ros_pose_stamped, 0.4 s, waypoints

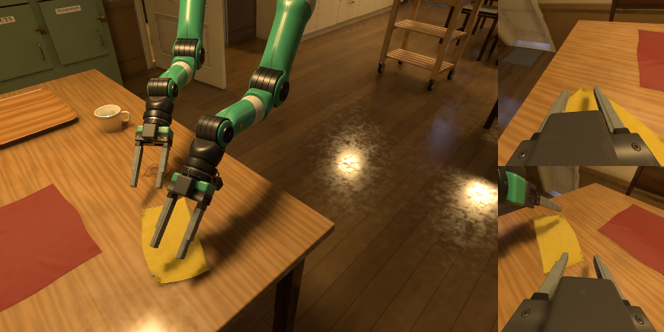R 507 137 64, 66 47 -58, 58 -82 0, 50. L 590 325 64, 76 21 -61, 26 -97 0, 50. Base. Camera 788 701 570, -59 -52 -62, -66 75 0
right_pose: {position: {x: 0.5069, y: 0.1370, z: 0.0635}, orientation: {x: -0.847, y: -0.268, z: -0.436, w: 0.140}}
right_gripper: {position: 0.0499}
left_pose: {position: {x: 0.5899, y: 0.3252, z: 0.0642}, orientation: {x: -0.890, y: -0.118, z: -0.436, w: 0.060}}
left_gripper: {position: 0.0495}
base: {forward: 0.0000, left: 0.0000, turn_left: 0.000}

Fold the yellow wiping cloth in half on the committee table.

right_pose: {position: {x: 0.4662, y: 0.1079, z: 0.0961}, orientation: {x: -0.828, y: -0.262, z: -0.472, w: 0.150}}
right_gripper: {position: 0.0503}
left_pose: {position: {x: 0.5404, y: 0.3114, z: 0.0964}, orientation: {x: -0.859, y: -0.114, z: -0.494, w: 0.067}}
